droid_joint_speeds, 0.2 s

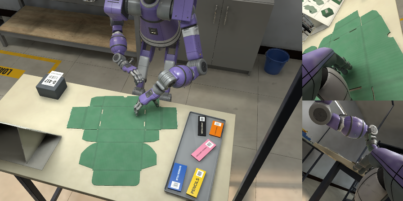R joints -14 22 -13 113 -50 34 50, 254 -35 731, 49 58 -64, 42 49 76, 96, tips 15 -12 123, 21 106 124, 4 106 125, -13 107 122. L joints 58 24 -23 101 52 -84 -26, 524 98 823, 0 0 -100, -54 84 0, 96, tips 15 13 123, 21 -106 124, 5 -103 126, -13 -107 122. Torso joints 389. Base. Camera 1414 398 1916, -64 -20 -74, -28 96 -2

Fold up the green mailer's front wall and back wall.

[0.00, 0.00, 0.00, 0.00, 0.00, 0.00, 0.00, 0.00, 0.000, 0.000, 0.000, 0.000, 0.000, 0.000, 0.000, 0.000, 0.000, 0.000, 0.000, 0.000, 0.27, -0.18, -0.03, -0.46, -0.27, 0.14, 0.20, 0.00, 0.000, 0.000, 0.000, 0.000, 0.000, 0.000, -0.004, -0.006, -0.001, 0.000, 0.000, 0.000, 0.000, 0.000, 0.000, 0.00]
